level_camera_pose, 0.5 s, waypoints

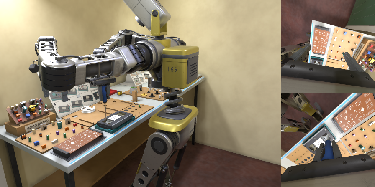R -185 324 988, 0 100 0, -85 0 -52, 25. L -357 262 827, 0 100 0, -84 0 54, 110. Base. Camera 1304, -1 30 95, 100 2 0
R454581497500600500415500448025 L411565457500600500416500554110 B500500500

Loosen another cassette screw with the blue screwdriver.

R448581501500600500418500558000 L411565457500600500415500553110
